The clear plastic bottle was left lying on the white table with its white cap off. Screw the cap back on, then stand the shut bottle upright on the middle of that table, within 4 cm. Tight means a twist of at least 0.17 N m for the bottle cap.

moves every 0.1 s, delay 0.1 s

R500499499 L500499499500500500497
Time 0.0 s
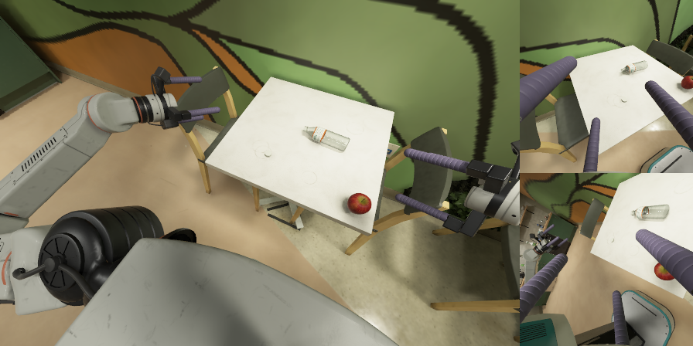C559 R582588304448546572583505556116e640580166 L462598371575533557565479427116e360598255

R499503505500500498500 L503503500498500501500
R497509513499500494500 L509509500496500504490
R496515520498500492500 L513515502494499506500
R496517524497500491500 L515517503493499507500
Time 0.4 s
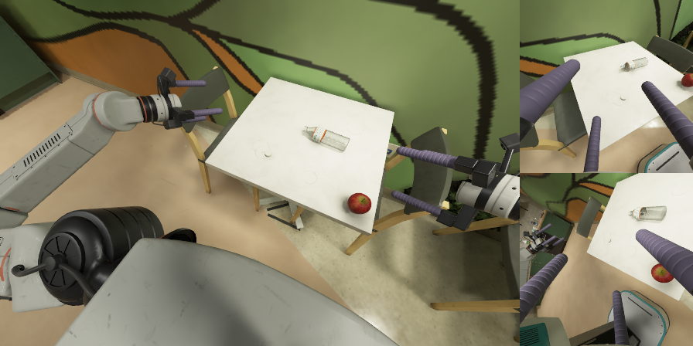C559 R581591309451550571583501556116e642575170 L464601372573539556566478428106e360596258

R496518526497501490500e510457537 L516517502492499508494
R496519527497501489500e508464542 L517519501491499508500
R495522530497500487500e506468552 L518521501491498509500
R495522533497499487500e504475555 L519522502490498510493
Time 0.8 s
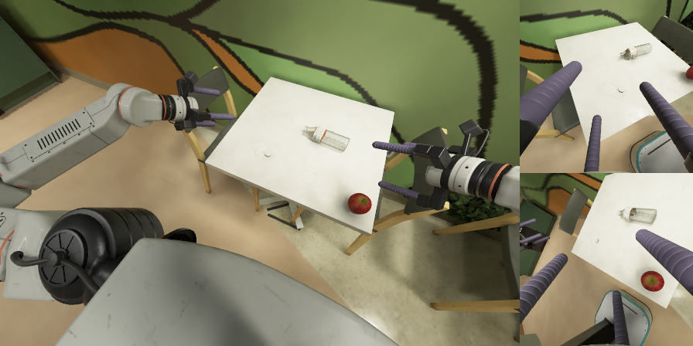C559 R579600321460561569582491556116e646556186 L472610373567554551570477432100e358587271

R495524535496499486500e501482560 L522524503489498511500
R495526537495500485500e498491565 L523526503489498511493
R495525537495500486500e495498563 L523525502489498511500
R495524536495499486500e492505561 L522524501489498512493
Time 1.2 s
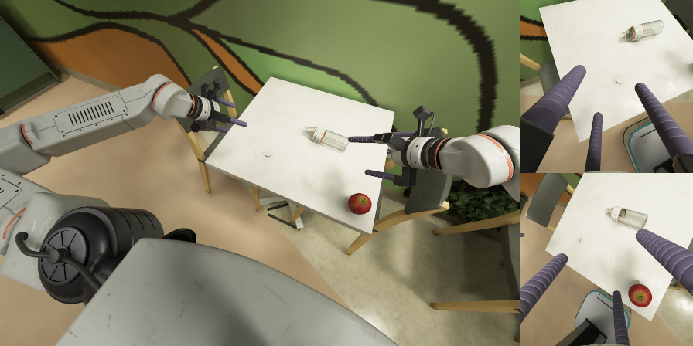C559 R577612337473573563577478559116e647548212 L482622374555572542576478438086e362577292

R495524535495498486500e488505559 L522523501489498512500
R495524535495498487500e482497557 L522523501490498511494
R496524536494499486500e477497557 L522524501490497511500
R495525537494498486500e472500558 L522524501490497512493
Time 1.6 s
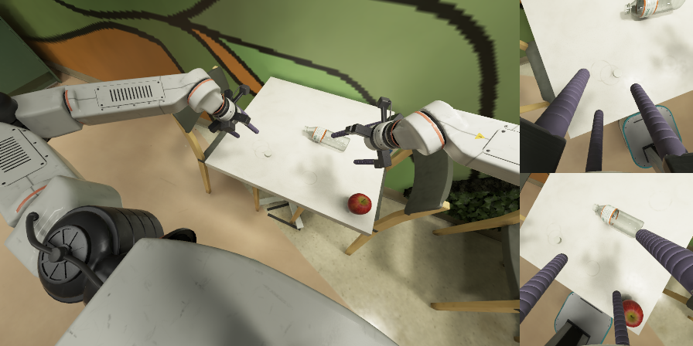C559 R574623353486582555570469564116e641548237 L491633375540586531581482444073e374568314

R495525537493498486500e469503555 L523524502489498512500
R496525537493498486500 L523524501489497512500
R496524536493498487500e462508550 L522523501490497512493e550494536
R496523535493497487500e460511546 L522522501491497512500
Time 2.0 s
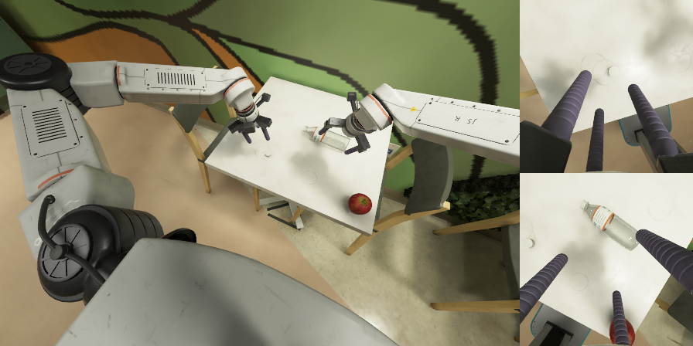C559 R571635369502589545560463571116e627548261 L501644376522596517586489450061e394561333

R497524533492497488500e456513544 L521523500491497512494
R499526530492498489500 L517524500491498511500
R501525524494498490500 L511525500493498509500
R503521514497499494500 L504521499496499506500
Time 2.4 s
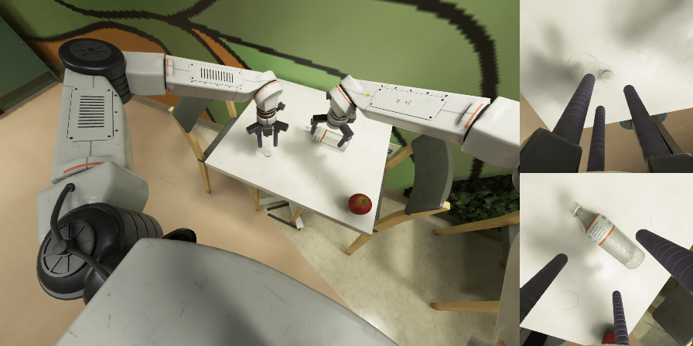C559 R570646384516593534550463578116e609553280 L509655377504600503589498455053e416561345

R504514506499500497500 L501515498498500503500
R504506500 L500506498
hold
hold
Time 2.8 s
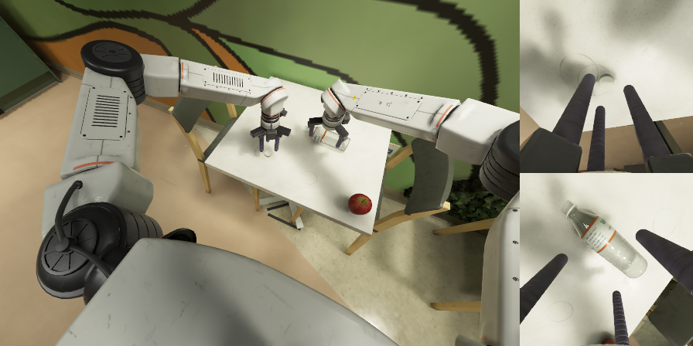C559 R571652387520593532548463579116e602557285 L510661377500600500590500455053e423563347

hold
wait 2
R501498498 L501498498
L501497498
hold
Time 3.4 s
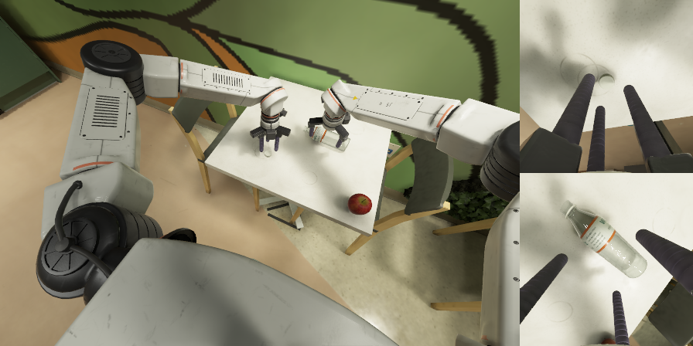C559 R571652387520593532548463579116e603557285 L510661376500600500590500455053e422563347

hold
hold
R502507501500499500500
R504516504500499500495 L500501499500500500503
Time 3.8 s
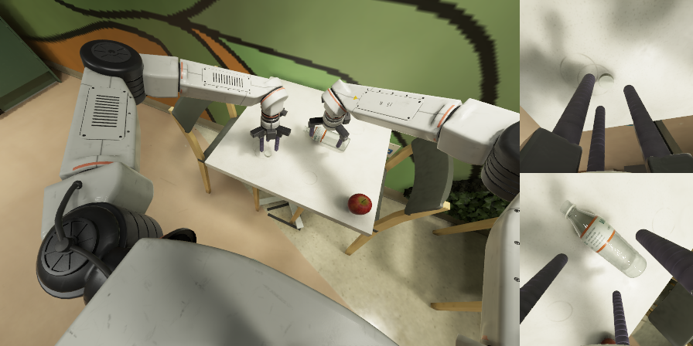C559 R571652387520593532548463579116e603557285 L510661376500600500590500455053e422563347

R506524507 L500508498500500500503
R507527509501499500493 L500516498500500500497
R505524508 L499519498
R505519506 L499518498
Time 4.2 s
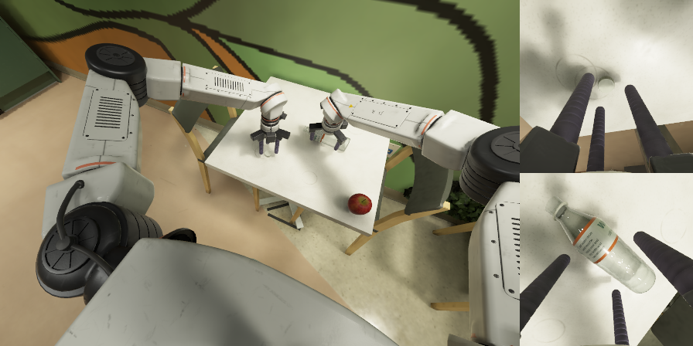C559 R574663391519593532547463580109e601565287 L510666376500600500590500455051e423564348

R504514504 L500515498
R502510502 L500511498
R501505500500499500500
L500500499
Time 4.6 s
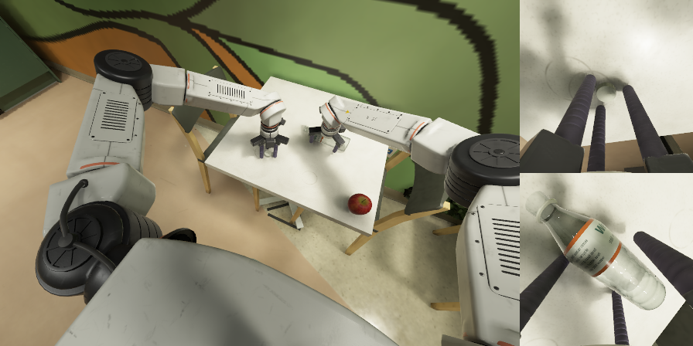C559 R575669393519593532547462580109e598570288 L510673376500600500590500455050e424568348

hold
R500498499501500500471 L500499499500500500460
L500499499500500500460
L500499499501500500460
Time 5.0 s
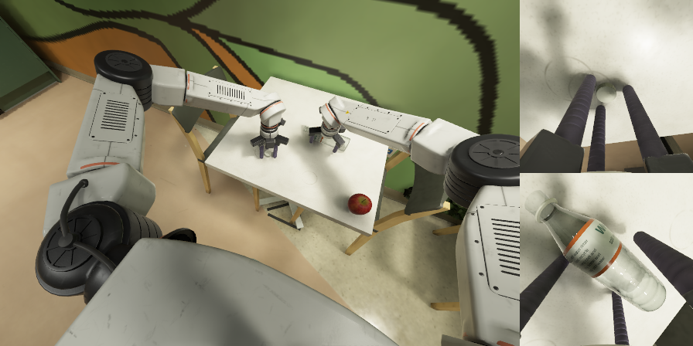C559 R575669393519593533546462580109e598571288 L510673376500600500590500455050e424568348

R501499498 L501499499501500500460
L500499499500500500469
hold
R500499499
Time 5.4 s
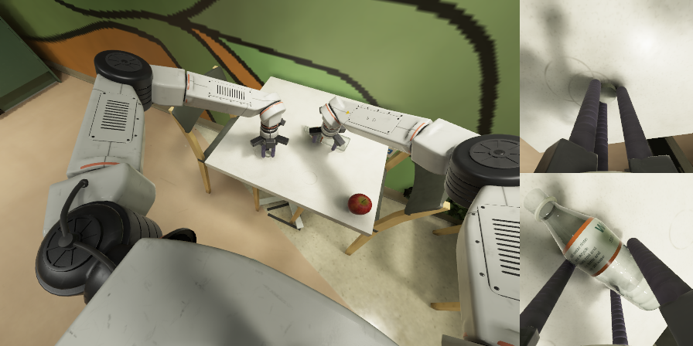C559 R575669393519593533546462580086e599571288 L510673376500600500589500455030e424568348

hold
hold
hold
R498487497502502502500 L501487499500497500500
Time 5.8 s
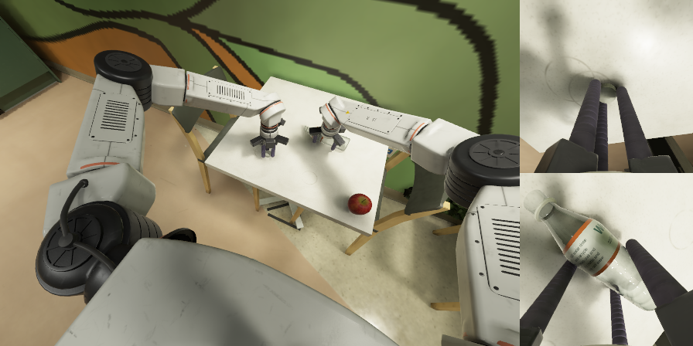C559 R575669393519593533546462580082e598571288 L510673376500600500590500455030e424568348

R496476496506504504500 L501476499500493500500
R496472496513508507500e529499483 L500470498500486500500
R496476498519511511500e539518475 L500469497500480500500e498495499
R498477500522512513500e537520473 L501468499500477501500e496491498
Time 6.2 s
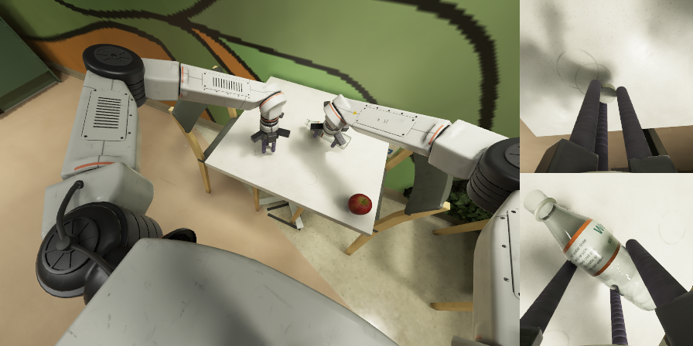C559 R573660392515589544556456570082e606568284 L510663376501600500595499470029e422564347

R498477500523512513500e530517476 L501468499500476501500
R494481498522512512500e523519479 L500469499500477500500
R492489493520511511500 L500472499500479500500
R491492491519511511500 L501474499499480500500
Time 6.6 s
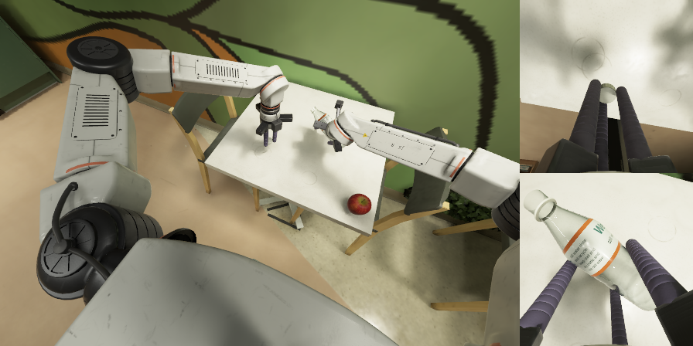C559 R571652392510572568576450542082e620575273 L510650376500600501600499506029e419560346

R491492490519511511500 L507476498500481500500
R491493489519510510500e506523489 L512478497500480501500
R490494488520511510500e501513496 L516479496500480501500
R491494487520512511500e497506502 L519479496500479500500
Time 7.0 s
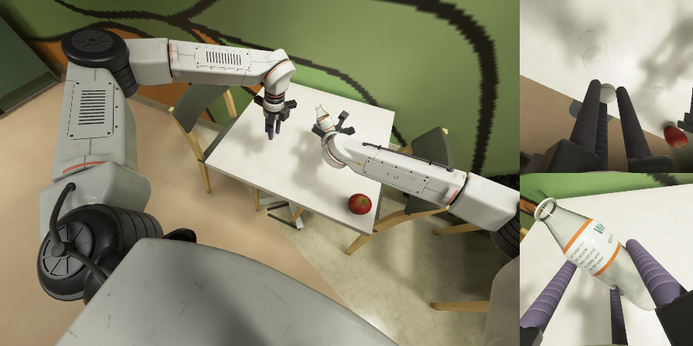C559 R567649387513553584588455515082e625585267 L513639376500600500593500536029e420557346

R489493486521511512500e492506507 L520479496500478500500
R489492485522512512500e487503513 L522478495500477500500
R489492484523513512500e482508516 L524476496500476500500
R489491483524514513500e480519514 L524476495500475500500
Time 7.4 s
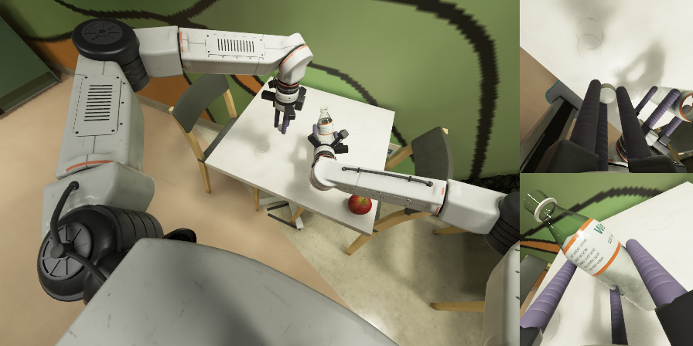C559 R563646381522527594595472486082e622586269 L523630374500600500575500566029e427553348

R489494482523514513500e476528513 L525475495500475500500
R491503483519511510500e473524515 L525475495500474500500
R492511486514508507500e475520513 L525475495501474499500
R494514490508505503500 L524477495501474499500
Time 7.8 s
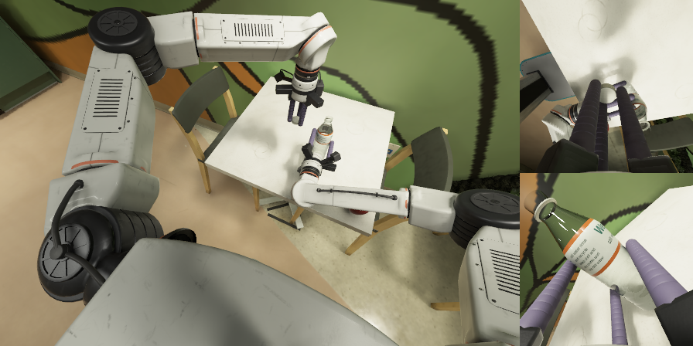C559 R558646374535503593594497465082e613595275 L534619372500600500544500590029e437550349

R496513494 L525479495500474500500
R499507497 L528490494500474500500
L531501494500475500500
L531507494500476500500
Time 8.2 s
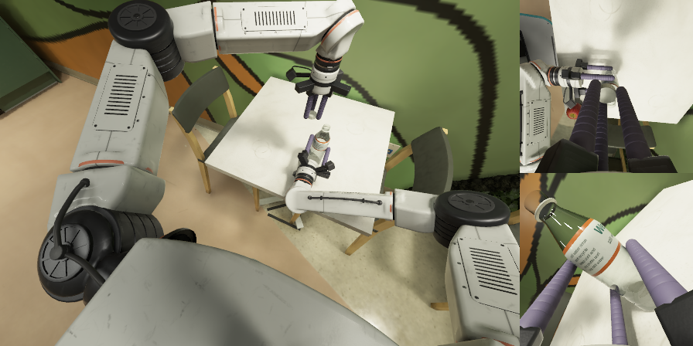C559 R557650372538499592592500462082e608600277 L545613371500600500505500600029e448547349

L528508495501479500500
R500500499 L523507495501485499500
L518505496500491499500
L510502498500496499500
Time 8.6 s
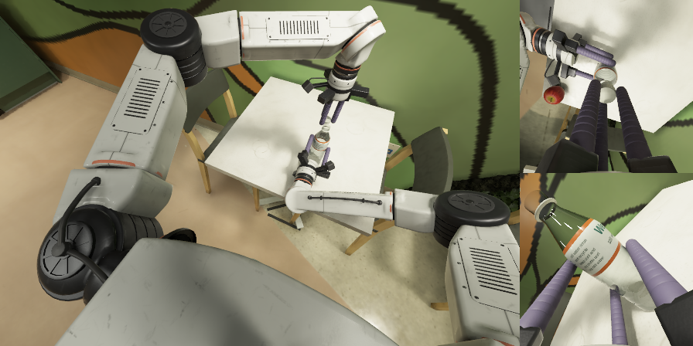C559 R557650372538499592592500462082e608600277 L557617369500600500478500597029e459550349

hold
hold
hold
hold
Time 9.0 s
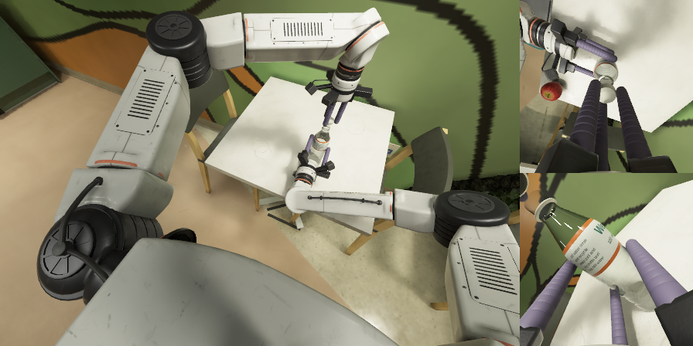C559 R557650372538499592592500462082e608600277 L559617369500600500476500597029e462551349

hold
L500506498
L499512498
L499511499
L500507499
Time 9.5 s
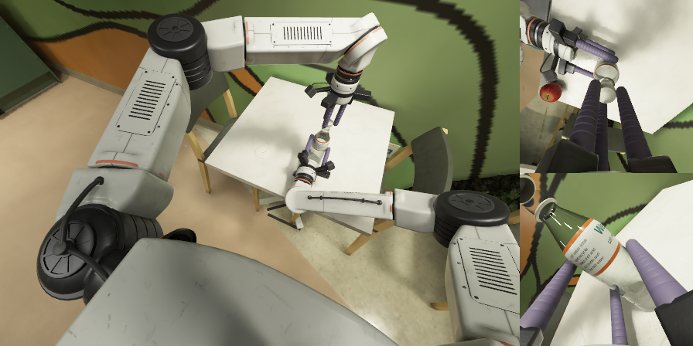C559 R557650372538499592592500462082e608600277 L558620368500600500476500597029e462553349

L500506499
L500506499
L499504499
hold
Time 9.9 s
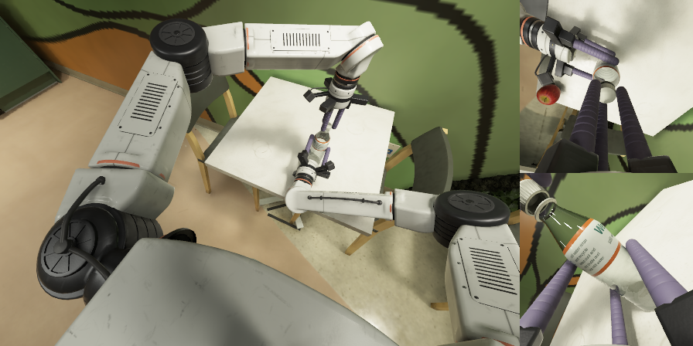C559 R557650372538499592592500462082e608600277 L559623368500600500476500597029e462555349

hold
hold
L500501499500510501500
L500501499500522501500
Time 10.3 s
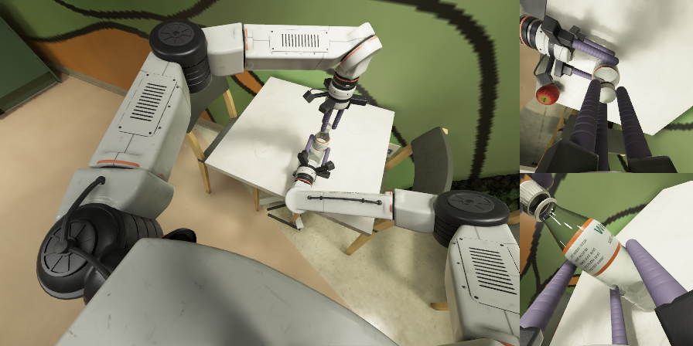C559 R557650372538499592592499462082e608600277 L558623368501600501476500597029e461555350

L499501499500533501500e506484496
L499501499500540501500e508473493
L499501499500541501500e508474492
L499501499500540501500
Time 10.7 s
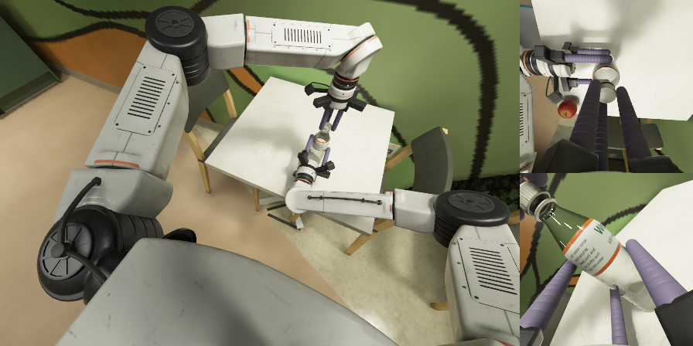C559 R557650373538499592592500462082e608600277 L559623368501600500521499598029e462548348

L499501499501540501500
L499501499501540501500
L499501499500539501500
L499501499500539501500
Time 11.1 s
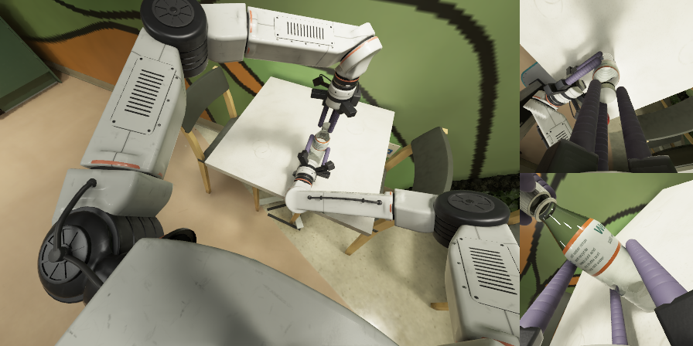C559 R557650373538499592592500462082e608600277 L559624368501600500574499568029e463544347

L499501500501540501500
L499501500501540501500
L499501499501539501500
L500501499501539500500
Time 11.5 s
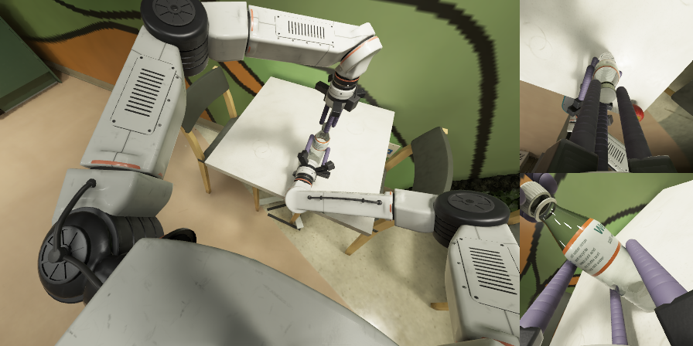C559 R557650373538499592592499462082e608600277 L558624368501600500599500514029e464543346

L500501499501540500500
L500501500501540500500
L500501500501539500500
L500501500501539500500
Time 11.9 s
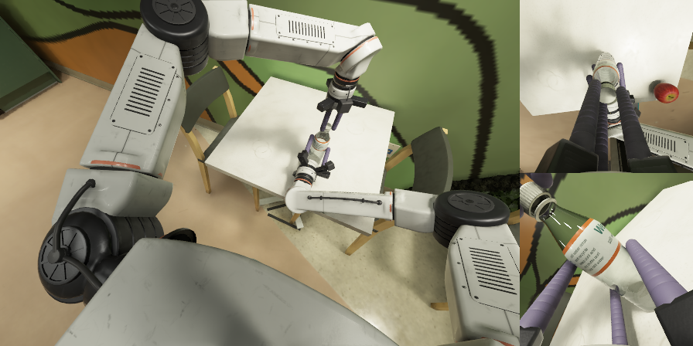C559 R557650373538499592592499462082e608600277 L558624368500600500589499455029e464542346

L500501499501540500500
L500501499501540500500
L500501499501540500500
L500501499501540500500
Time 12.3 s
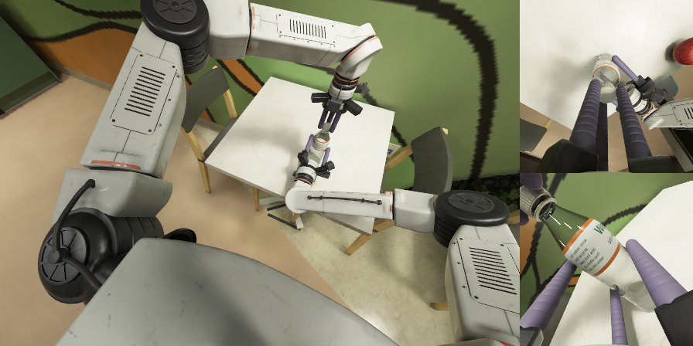C559 R557650373538499592592499462082e608600277 L558624368500600500548500412029e464541346

L500501499501539500500
R501500499500500501500 L500501499500539500500
L500501499500540499500
L500501499500540499500
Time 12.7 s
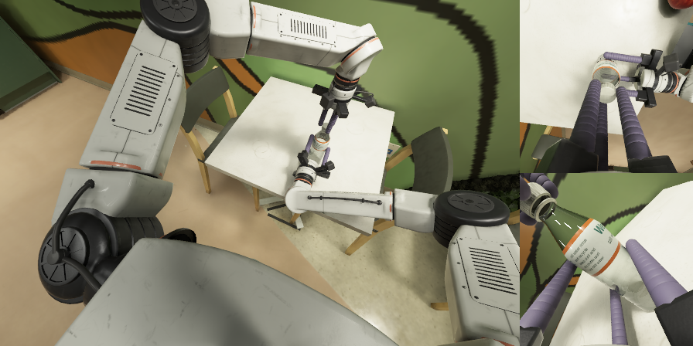C559 R557650373538499592592500462082e608600277 L558624368500600500490500401029e465541346

L500501499500540500500
L500501499500539500500
L500501499500539500500
L500501499500540500500
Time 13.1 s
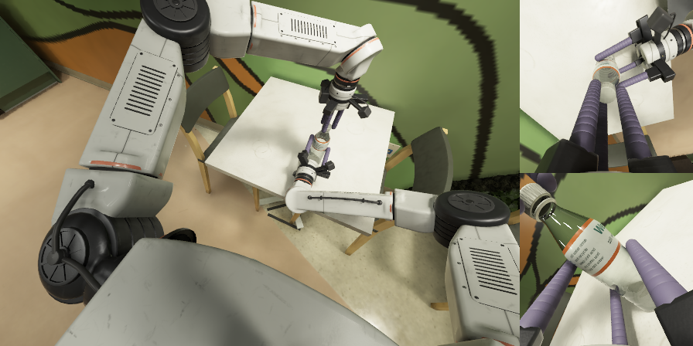C559 R557650373538499592592500462082e608600277 L558624368500600500435500424029e465540345

L500501499500540500500
L500501499500538500500
R500500499 L500501499499536500500
L500501499499532500500
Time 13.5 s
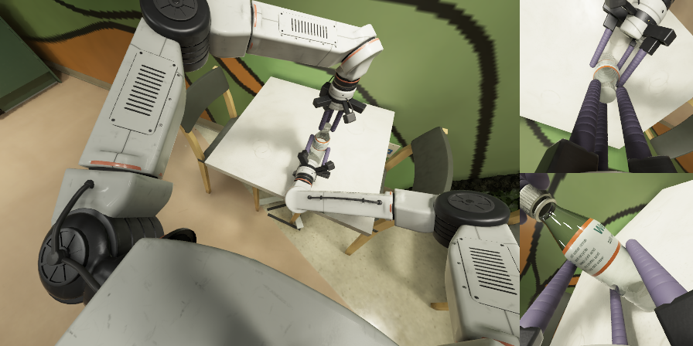C559 R557650373539500592592500461082e608600277 L558624369500600501404500473029e465540345

R500500499500499500497 L499501499500526500500
L499501499500519500500
L500501499500510500500
L500501499
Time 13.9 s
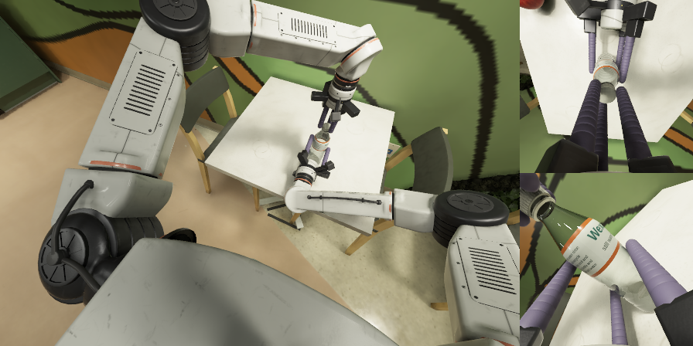C559 R557650373539500592592500461082e608600277 L558624368500600500401500511029e465540345

hold
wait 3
L500501499500500500529
hold
hold
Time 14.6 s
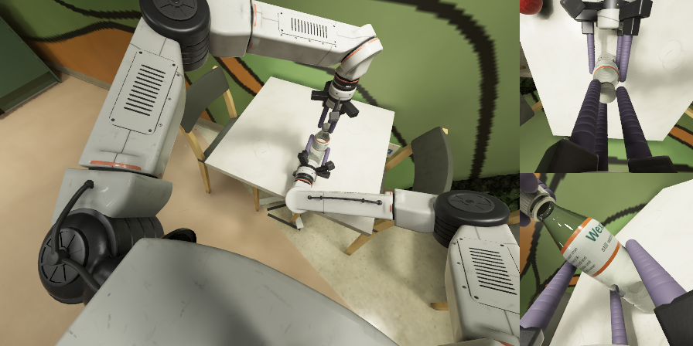C559 R557650373538500592592500462081e608600277 L558624368500600500401500513029e465539345

hold
hold
hold
L500494499
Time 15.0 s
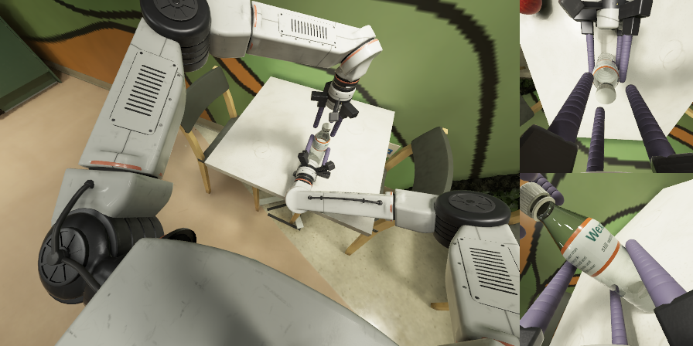C559 R557650372538500592592500462081e608600277 L558625368500600500401500513058e465540345

L500484499
R499496501 L496475497501500498505
R499489507 L485471492502500496500
R499484515500499500500 L474475487503500494512
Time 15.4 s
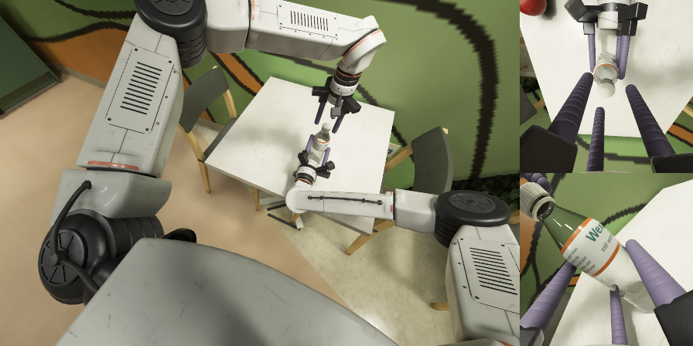C559 R557650373538500592592500462081e608599277 L558619368501600501401501513058e462537344

R498485526500497500500 L466483483504500492500
R498489535500496500500 L461491480504500491506e442492495
R498494541500495500500 L458494480504500490500e441484486
R498498544500495500500 L458493479504500490507e441483479
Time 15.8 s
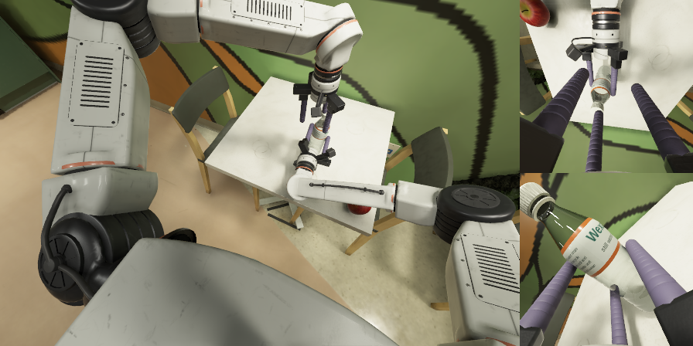C559 R557644384535500594594500465082e607596279 L544611361513599507402512514077e440532343

R498500542500495500500 L460493478504500491500e442495480
R498502538500495500500 L462494479504500492507
R499506529499496500500 L464494481504500492500
R499510519499497500500 L466494482503500493500
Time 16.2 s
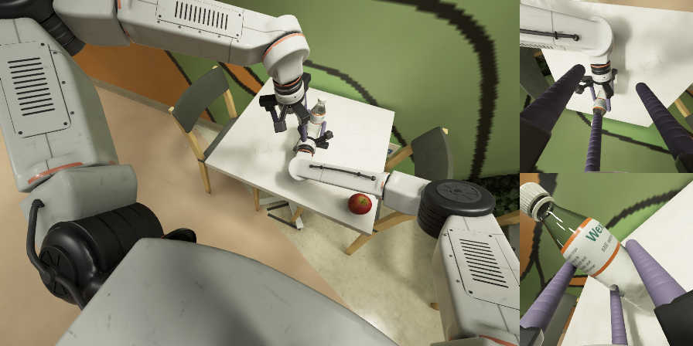C559 R556644403529499596596500471082e601598283 L526609353528595514405526515091e413529334

R499512511 L471495484503500494500
R501511506 L479496488502500496500
R500507502 L488497492501500498500
R501503500 L496499496501500499505
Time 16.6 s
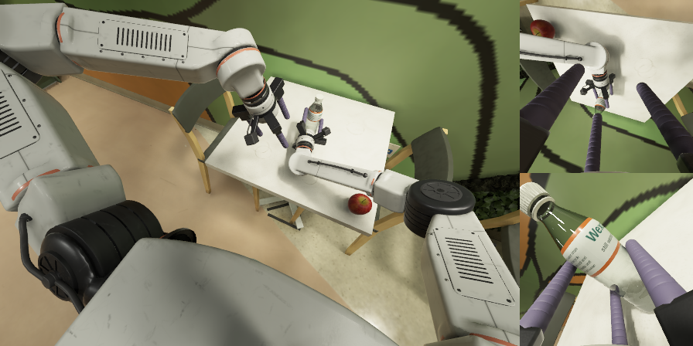C559 R556649410527500596596499473081e596601284 L514606346538591518408535517091e393538325

hold
hold
hold
L500499499500500501497
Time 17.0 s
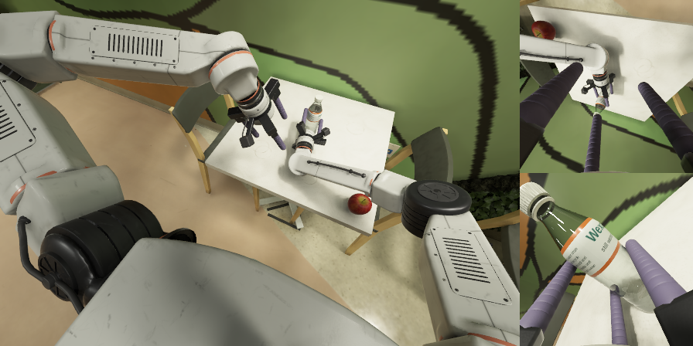C559 R556650410526500596596499474081e595601284 L512606345539590519408536517096e391540324

hold
hold
R501499498500500500535
L500499499
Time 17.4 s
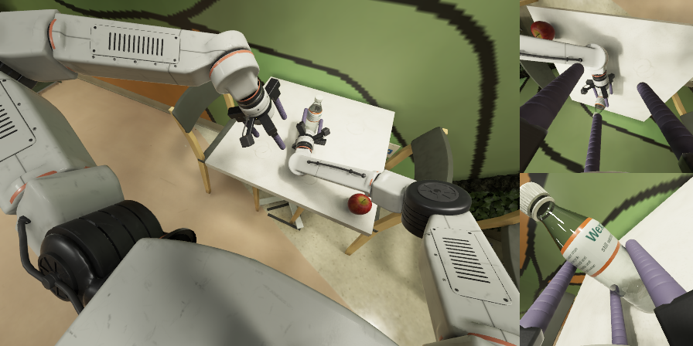C559 R556650410526500596596499474081e595601284 L512606345538591519408535517093e391539324

hold
R500499499
hold
hold
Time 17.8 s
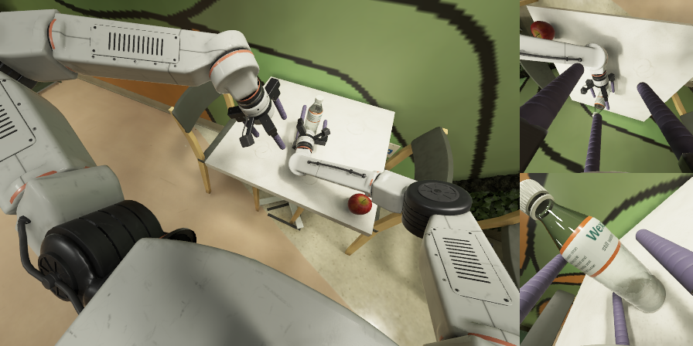C559 R556650410526500596596499474116e596601284 L512606345538591519408535517093e391539324

R499496493
R497491484
R494485473
R490480464
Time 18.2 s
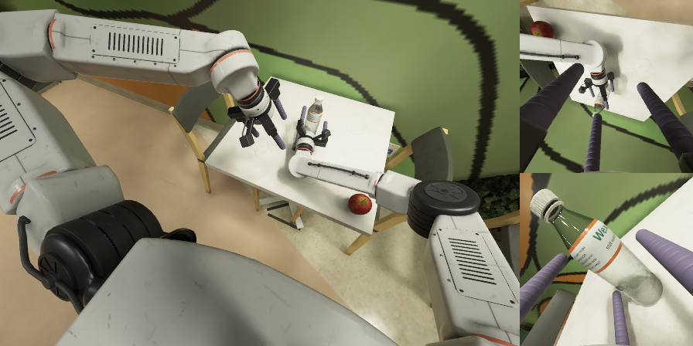C559 R555648405526500596596499474116e598600283 L512606345538591519408535517093e391539324

R489477459e519491492
R490475460
R492479466
R494484475501500500500
